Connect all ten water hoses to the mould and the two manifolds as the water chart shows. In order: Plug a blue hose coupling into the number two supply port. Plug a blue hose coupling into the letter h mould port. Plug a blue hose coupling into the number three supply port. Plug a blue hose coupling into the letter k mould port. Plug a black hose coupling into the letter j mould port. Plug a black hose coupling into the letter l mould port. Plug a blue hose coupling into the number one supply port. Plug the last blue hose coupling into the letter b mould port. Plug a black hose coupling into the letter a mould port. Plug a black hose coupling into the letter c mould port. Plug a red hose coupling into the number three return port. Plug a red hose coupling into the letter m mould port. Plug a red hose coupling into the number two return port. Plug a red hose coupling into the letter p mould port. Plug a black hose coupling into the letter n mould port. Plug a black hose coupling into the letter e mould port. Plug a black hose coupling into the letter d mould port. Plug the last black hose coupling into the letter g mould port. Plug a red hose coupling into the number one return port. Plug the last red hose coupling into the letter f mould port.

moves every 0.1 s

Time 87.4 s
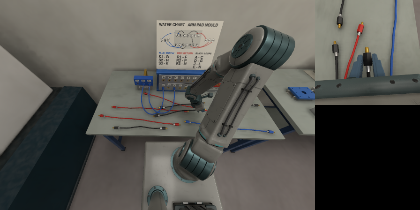C555 R584659354557582503504501400019e565534317 E500555

R521452506500497500500
R523453506500497500500
R520452509500496499500
R515451513500494500500
R509449516500490500500
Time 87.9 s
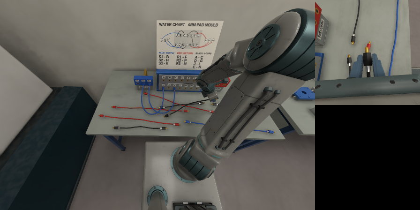C555 R594633359557582508513501401019e557522296 E500555

R504449519500486500500
R501455521500483499500
R502463521499481500500
R502472520499480500500
R502478518500480500500
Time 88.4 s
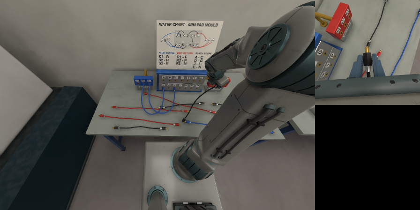C555 R595614369552582525544500410019e549517284 E500555

R501487516500480500500
R501492516500481500500
R499495516500481500500
R498495515500480500500
R496495515500480500500
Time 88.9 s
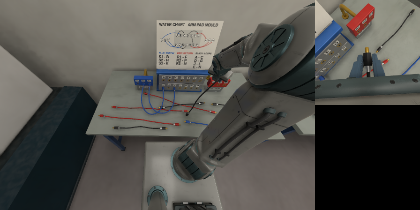C555 R594609377540582542572500431019e548516281 E500555

R496496515500480501500e509502497
R495497514500480501500
R494497513500481500500
R491497513500480500500
R491497512500480500500
